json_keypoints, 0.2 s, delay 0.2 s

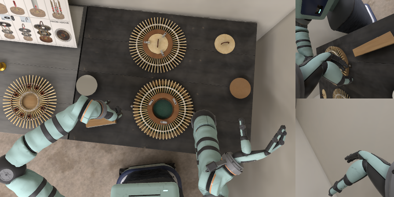R 419 -326 438, 94 -28 17, -33 -87 37, 81, tips 13 -10 103, 18 89 104, 3 89 105. L 554 95 105, 55 -9 -83, 68 62 38, 26, tips 12 -20 105, 18 -59 106, 3 -59 105. Base. Camera 430 -30 1137, 13 -1 -99, -11 -99 0
{"right": {"points": [305.9, -291.9, 417.8, 435.6, -282.0, 419.4, 402.8, -369.3, 457.1], "thumb": [12.6, -10.2, 103.3], "index": [17.8, 89.0, 104.3], "middle": [3.4, 89.5, 105.3]}, "left": {"points": [487.9, 106.1, 205.0, 569.5, 109.8, 114.0, 537.7, 81.1, 96.2], "thumb": [12.3, -19.9, 104.8], "index": [17.5, -59.1, 105.5], "middle": [3.4, -58.6, 104.9]}, "base": [0.0, 0.0, 0.000]}

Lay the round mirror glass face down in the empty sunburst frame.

{"right": {"points": [305.9, -292.6, 417.7, 435.6, -282.5, 419.3, 402.9, -369.9, 456.9]}, "left": {"points": [493.5, 124.0, 157.8, 595.1, 162.7, 102.0, 570.1, 149.0, 65.9], "thumb": [12.4, -19.7, 104.8], "index": [17.5, -58.3, 105.8], "middle": [3.4, -58.7, 105.0]}}
